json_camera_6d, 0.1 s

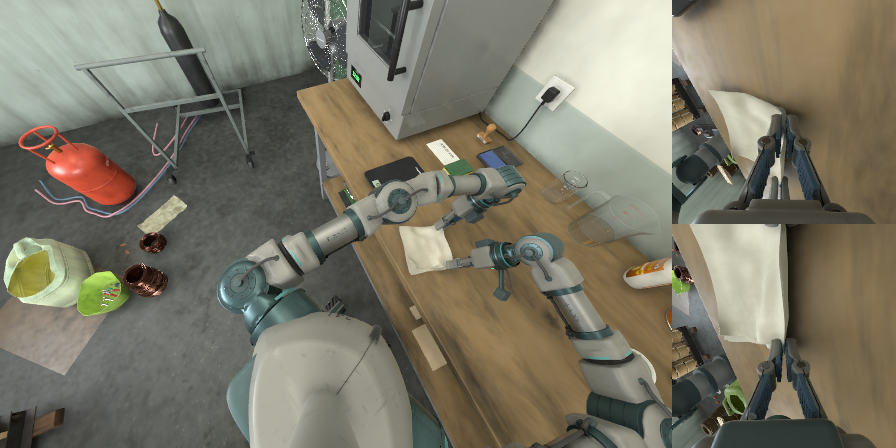R 354 123 678, -42 31 85, 91 11 40, 3. L 345 5 737, -39 51 76, 91 11 40, 4. Base. Camera 1591, 0 -46 -89
{"right": {"position": [0.354, 0.123, 0.678], "rotation": [-0.034, -0.944, 0.328, 0.908, 0.108, 0.404], "gripper": 0.003}, "left": {"position": [0.345, 0.005, 0.737], "rotation": [-0.122, -0.853, 0.507, 0.911, 0.107, 0.399], "gripper": 0.004}, "base": [0.000, 0.000, 0.000]}

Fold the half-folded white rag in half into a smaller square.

{"right": {"position": [0.354, 0.123, 0.678], "rotation": [-0.034, -0.944, 0.329, 0.908, 0.108, 0.404], "gripper": 0.000}, "left": {"position": [0.345, 0.005, 0.737], "rotation": [-0.121, -0.854, 0.507, 0.911, 0.108, 0.399], "gripper": 0.000}, "base": [0.000, 0.000, 0.000]}
